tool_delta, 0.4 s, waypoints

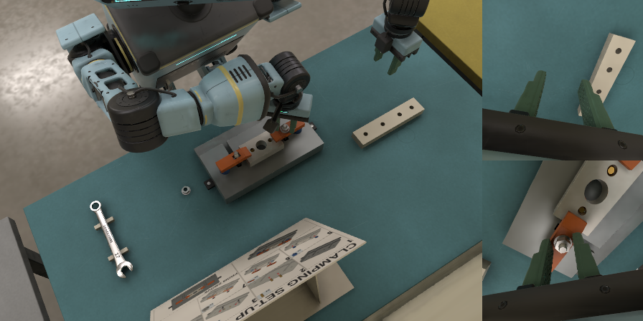R 50 912 530, 0 100 0, -97 0 22, 26. L 306 870 680, 0 100 0, 53 0 -85, 42. Base. Camera 1002, -6 90 43, 100 6 0

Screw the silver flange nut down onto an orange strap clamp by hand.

R499500499500501443486 L500500500 B500500500
